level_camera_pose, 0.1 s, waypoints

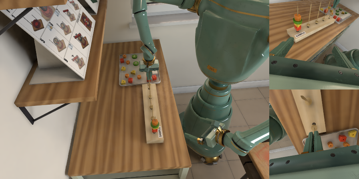R 37 825 891, 0 100 0, -100 0 -3, 3. L 232 794 502, -61 45 65, 73 0 68, 110. Camera 1719, -5 72 69, 100 6 0
R509706473500600500400500497003 L558699375439545565573500568110

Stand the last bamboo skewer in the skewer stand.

R509708473500600500400500497000 L558700375439545565573500569110
